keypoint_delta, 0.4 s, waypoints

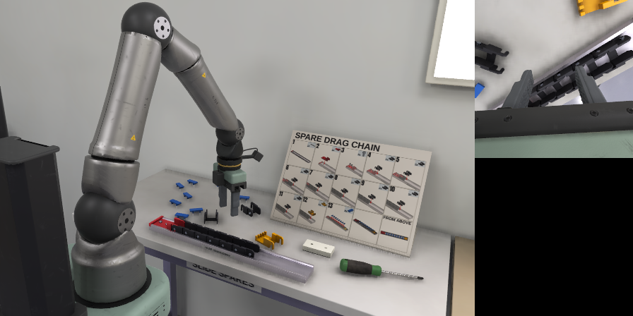R -13 503 1032, 0 100 0, 50 0 -86, 56. Base. Camera 603, 1 32 95, 100 -2 0

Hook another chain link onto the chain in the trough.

R481500536470499479530500524 B500500500
